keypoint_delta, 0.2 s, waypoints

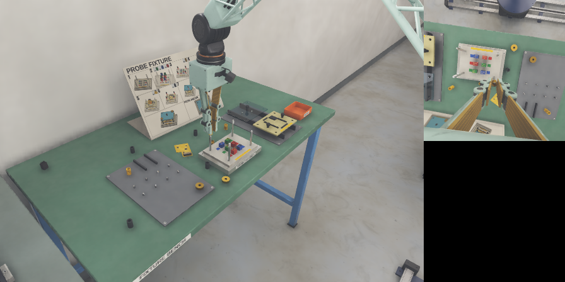R 1 571 909, 0 100 0, -68 0 -74, 15. Base. Camera 710, 1 57 82, 100 -1 0

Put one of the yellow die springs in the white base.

R501519502494500495502500503 B500501500
